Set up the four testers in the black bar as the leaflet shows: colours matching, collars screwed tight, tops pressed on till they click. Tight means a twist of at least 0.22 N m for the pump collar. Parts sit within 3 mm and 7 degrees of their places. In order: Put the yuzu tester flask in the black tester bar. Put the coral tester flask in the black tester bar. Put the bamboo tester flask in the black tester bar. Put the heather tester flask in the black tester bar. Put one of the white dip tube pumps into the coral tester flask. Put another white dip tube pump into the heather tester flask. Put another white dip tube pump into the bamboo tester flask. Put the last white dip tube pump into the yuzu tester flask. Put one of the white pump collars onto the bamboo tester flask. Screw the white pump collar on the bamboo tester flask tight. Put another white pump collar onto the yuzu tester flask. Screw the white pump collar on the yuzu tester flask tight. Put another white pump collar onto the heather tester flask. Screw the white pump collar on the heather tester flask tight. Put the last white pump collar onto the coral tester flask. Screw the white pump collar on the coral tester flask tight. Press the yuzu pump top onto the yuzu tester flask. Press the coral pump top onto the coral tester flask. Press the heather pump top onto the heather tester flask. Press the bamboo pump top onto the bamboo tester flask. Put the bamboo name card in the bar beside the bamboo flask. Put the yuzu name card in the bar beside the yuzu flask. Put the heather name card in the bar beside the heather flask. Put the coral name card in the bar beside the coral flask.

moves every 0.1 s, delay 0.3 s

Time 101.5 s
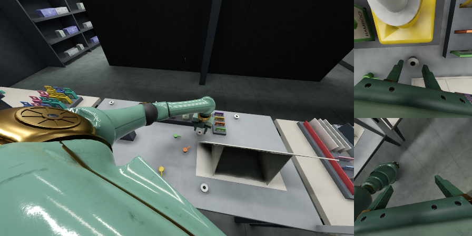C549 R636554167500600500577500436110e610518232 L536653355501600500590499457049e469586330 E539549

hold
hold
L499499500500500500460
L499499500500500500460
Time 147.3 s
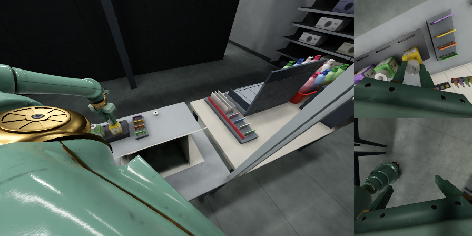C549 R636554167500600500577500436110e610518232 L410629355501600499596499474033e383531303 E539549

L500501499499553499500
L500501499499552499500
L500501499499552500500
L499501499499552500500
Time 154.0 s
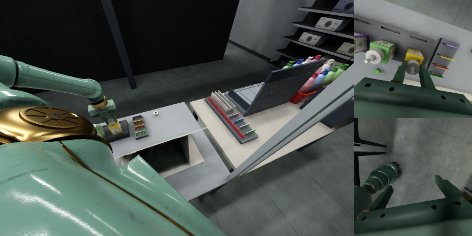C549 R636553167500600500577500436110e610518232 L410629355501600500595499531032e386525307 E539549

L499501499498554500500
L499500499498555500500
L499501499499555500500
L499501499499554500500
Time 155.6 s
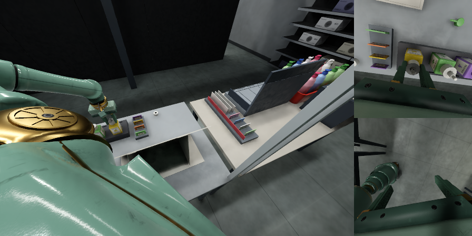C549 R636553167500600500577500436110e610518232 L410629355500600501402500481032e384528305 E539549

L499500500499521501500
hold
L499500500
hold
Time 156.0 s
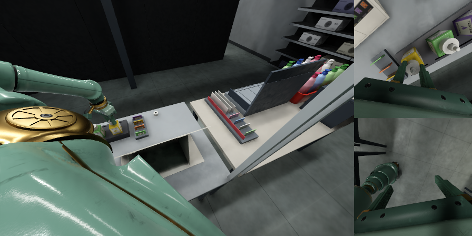C549 R636554167500600500577500436110e610518232 L410630355500600501412500547032e384528305 E539549

L499500500500500501515
L499500500500500501509
hold
hold
L500500500500488500500
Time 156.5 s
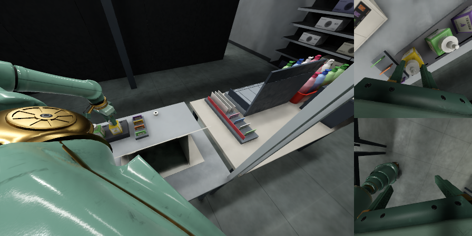C549 R636554167500600500577500436110e610518232 L410630355500600501413499549040e384528305 E539549

L500500500501466500500e500500500
L500500500501450500500
L500499500500445500500
L500499500500445500500
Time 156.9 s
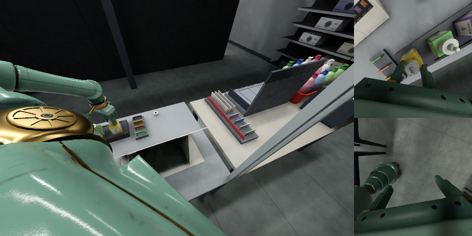C549 R636553167500600500577500436110e610518232 L410630355499600501407499536041e384528305 E539549

L500500500501446501500e501499502
L500500499501446501500
L500500499500446500500
L500500499500445500500
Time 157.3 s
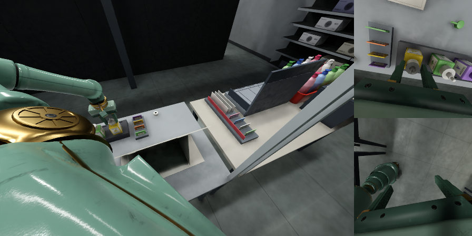C549 R636553167500600500577500436110e610517232 L410630355499600500410499457041e385527306 E539549

L500499500500444501500
L500499500500446501500e501498501
L500500500501445500500
L500500500501446500500
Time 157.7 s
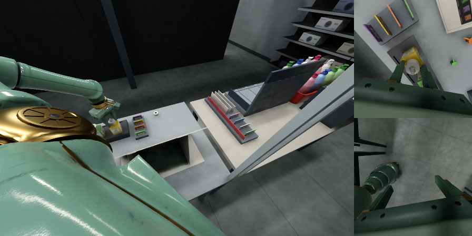C549 R636554167500600500577500436110e610518232 L410630355499600499470499405041e386526307 E539549

L500499500500445500500
L500499500500445500500e501498501
L500500500501445501500
L500500499501446501500
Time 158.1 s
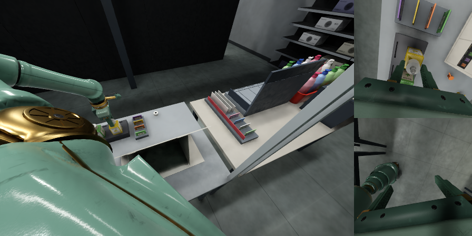C549 R636553167500600500577500436110e610517232 L410630355500600499549499413041e387525308 E539549

L500500499500445500500
L500499500500446500500e501498501
L500499500501446500500
L500500500501445500500
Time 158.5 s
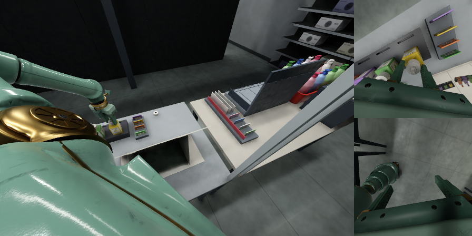C549 R636553167500600500577500436110e610517232 L410630355500600499597500477041e387523309 E539549

L500500500500445500500
L500500500500445500500
L500499501501445500500e502496502
L500499500501458500500
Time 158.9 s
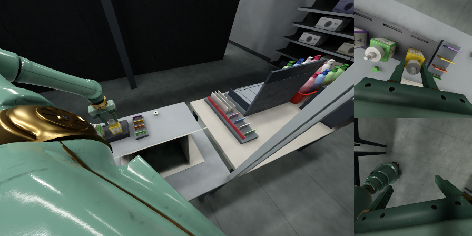C549 R636553167500600500577500436110e610517232 L410630355501600500583499556041e388522310 E539549

L500500500500479500500
L500500500
hold
hold
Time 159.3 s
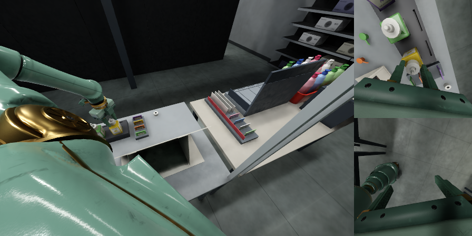C549 R636554167500600500577500436110e610518232 L410630355501600501532499595041e389520311 E539549

L500499499500500500460
hold
hold
L499500500
hold
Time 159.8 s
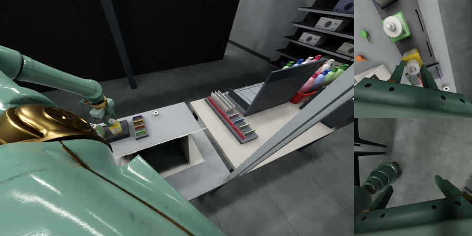C549 R636554167500600500577500436110e610518232 L410630355501600500527499596041e390520311 E539549

L500501500
hold
hold
L499501500500513500500
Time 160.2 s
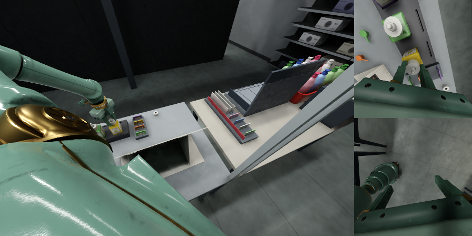C549 R636554167500600500577500436110e610518232 L410630355501600500527499596033e390520311 E539549

L499501500500534500500
L500501500500549500500
L500501499500554500500
L500501499500554500500
L499501499499555500500
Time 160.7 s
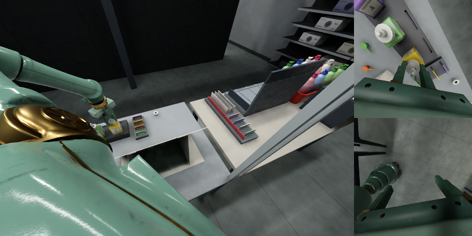C549 R636554167500600500577500436110e610518232 L410630355501600500557499582033e389521311 E539549

L499501499499555500500
L499501499499554500500
L499501499499553500500
L499501499499553500500
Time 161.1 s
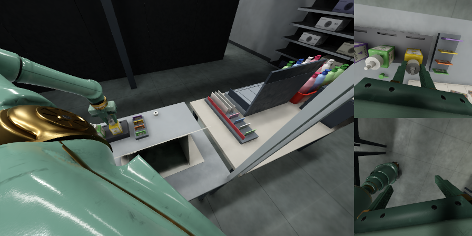C549 R636554167500600500577500436110e610518232 L410630355501600500599499514033e388522310 E539549

L499501499499555500500
L499500499499554500500
L499500499499554500500
L500501500499553500500
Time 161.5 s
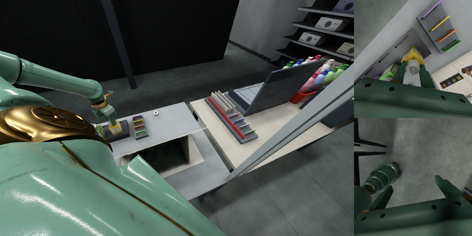C549 R636554167500600500577500436110e610518232 L410630355501600499579499439033e388523309 E539549

L500501500499554500500
L500501499499555500500
L500500499499554500500
L499500499499554500500
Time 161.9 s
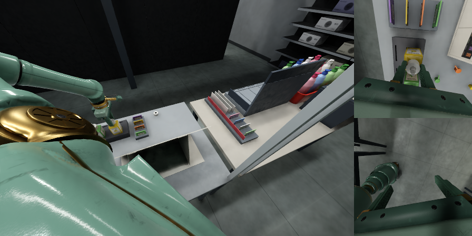C549 R636554167500600500577500436110e610518232 L410630355499600499510499401033e387524309 E539549

L499501499499554499500
L499501498499554500500
L499500499499554500500
L499500499499555501500
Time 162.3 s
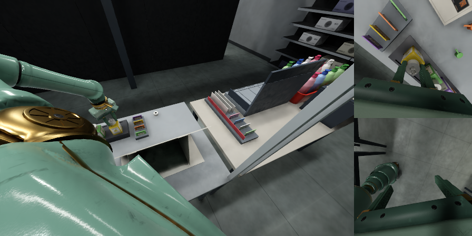C549 R636554167500600500577500436110e610518232 L410630355499600501435500424033e387525308 E539549

L499500499499554501500
L499501499499554501500
L498501500499542501500
L499500500500521500500
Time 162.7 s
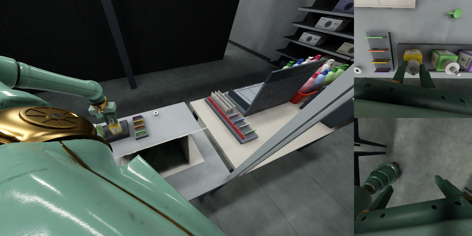C549 R636554167500600500577500436110e610518232 L410630355500600501401500485033e386525307 E539549

hold
L499500500500500501500
hold
hold
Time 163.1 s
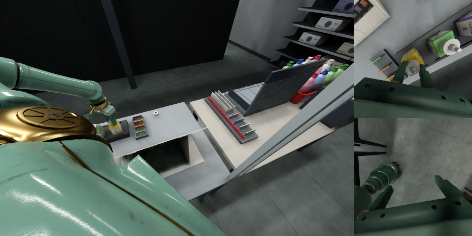C549 R636554167500600500577500436110e610518232 L410630355500600501410500543033e386526307 E539549

L499500500500500500515
L499500500500500500509
hold
L500500500
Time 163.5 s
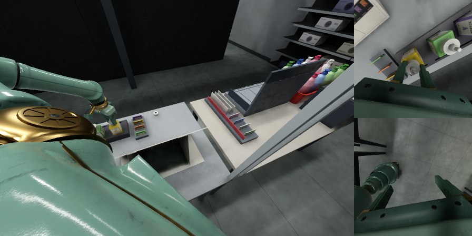C549 R636554167500600500577500436110e610518232 L410630355500600501410499543033e386526307 E539549

L500500500500487501500
L500500500500465501500
L500499500501450500500e501500501
L500499500501446500500
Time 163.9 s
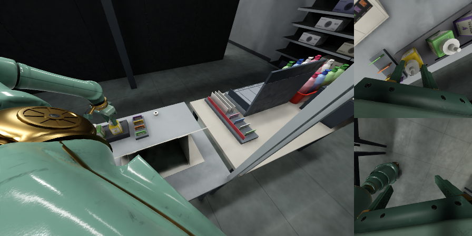C549 R636554167500600500577500436110e610518232 L410630355500600501409499541042e386526307 E539549

L500499500500446500500
L500500499500445500500
L500500499500444501500
L500500500500445501500e501499502
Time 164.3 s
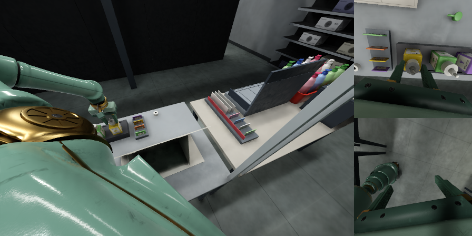C549 R636553167500600500577500436110e610517232 L410630355499600501405499470042e386525307 E539549

L500500500501445501500
L500499500501445500500
L500499499500445500500
L499500500500445500500
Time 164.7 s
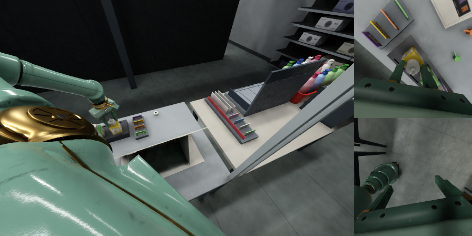C549 R636554167500600500577500436110e610518232 L410630355499600499458499409042e387524309 E539549

L500500500501445501500
L500500500501445501500e501498501
L500499500500446500500
L500499499500446500500
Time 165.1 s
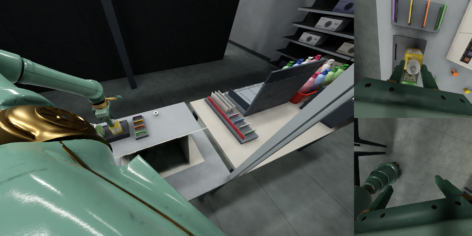C549 R636554167500600500577500436110e610518232 L410631355500600499539499408042e388523310 E539549

L500500499501444500500
L501500500501444500500
L500500500500445500500
L500499500500445500500
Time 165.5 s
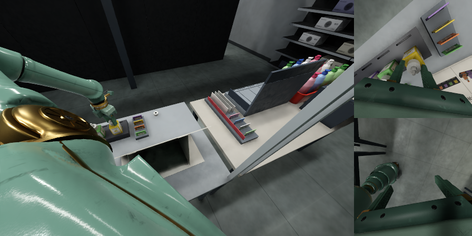C549 R636554167500600500577500436110e610518232 L410630355500600499594499466042e389522311 E539549

L500499500501445500500e503497502
L500500500501445500500
L500500500501444500500
L500499500501445500500
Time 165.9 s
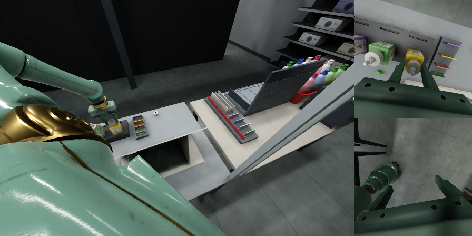C549 R636554167500600500577500436110e610518232 L410630355501600499589499546042e391519313 E539549

L500499500500445500500
L500500500500445500500e505496505
L500500500500458500500
L500499500500480500500
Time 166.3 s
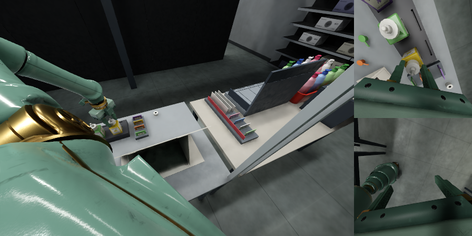C549 R636553167500600500577500436110e610517232 L410630355501600501535499594042e393517314 E539549

hold
hold
L500500500
L500500500501500500460
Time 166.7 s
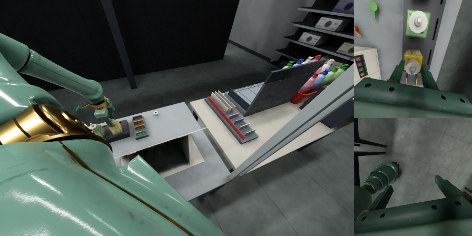C549 R636554167500600500577500436110e610518232 L410630355501600501477500597042e395516316 E539549

L500500500500500500460
L499500499500500500463
hold
hold
L500501500
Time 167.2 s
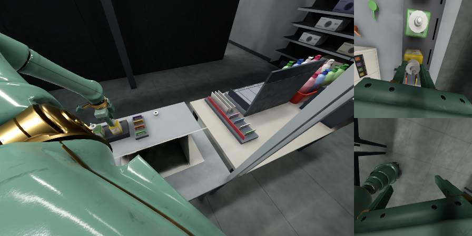C549 R636554167500600500577500436110e610518232 L410630355501600501477499597033e395516316 E539549

hold
hold
L499501500500511500500
L499501500499532500500
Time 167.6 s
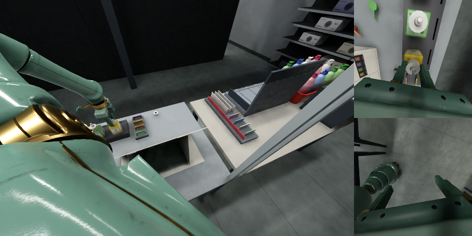C549 R636554167500600500577500436110e610518232 L410630355501600501477499597033e395515316 E539549

L499501500499546500500
L500501499500551500500
L500501499500551500500
L500501499499551500500
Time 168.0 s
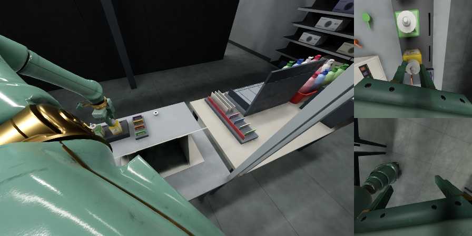C549 R636554167500600500577500436110e610518232 L410630355501600501508499600033e394516315 E539549

L499500499499551500500
L499500499499551500500
L499501499499551501500
L499501499499551501500
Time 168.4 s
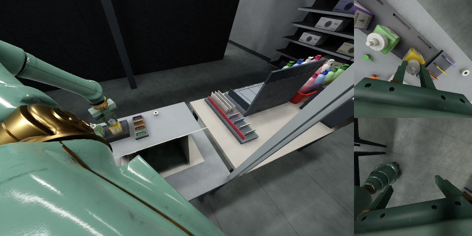C549 R636554167500600500577500436110e610518232 L410630355502600501574498567033e392518313 E539549

L499501499499552501500
L499501500499551500500
L499500500499552500500
L499501499500551500500
